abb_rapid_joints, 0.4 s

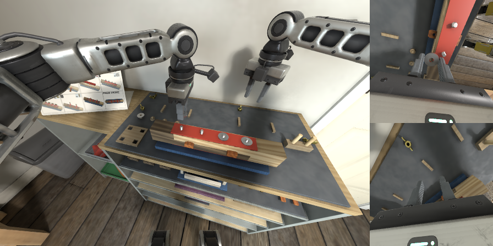R joints 104 43 -98 79 99 -94 -96, 521 -260 162, 0 0 -100, -74 -67 1, 38. L joints 96 14 -87 86 95 -95 -33, 448 8 144, 0 0 -100, -97 26 0, 33. Torso joints 404. Base. Head 0 45. Camera 121 0 419, 71 0 -71, 0 -100 0
T_ROB_R: MoveAbsJ [103.5,42.8,-97.6,78.7,99.3,-93.9,-96.4], vmax, fine, tool0;
T_ROB_R: g_MoveTo 37.7;
T_ROB_L: MoveAbsJ [95.7,14.1,-87.0,86.2,95.0,-94.9,-32.5], vmax, fine, tool0;
T_ROB_L: g_MoveTo 32.7;
Set_torso [403.8];
Set_base [0.0,0.0,0.0];
Set_head [-0.1,45.0];

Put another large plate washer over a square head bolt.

T_ROB_R: MoveAbsJ [103.4,42.8,-97.7,78.7,99.2,-93.7,-96.3], vmax, fine, tool0;
T_ROB_L: MoveAbsJ [96.6,4.6,-87.1,87.6,96.4,-93.8,-21.7], vmax, fine, tool0;
T_ROB_L: g_MoveTo 22.7;
Set_torso [405.5];
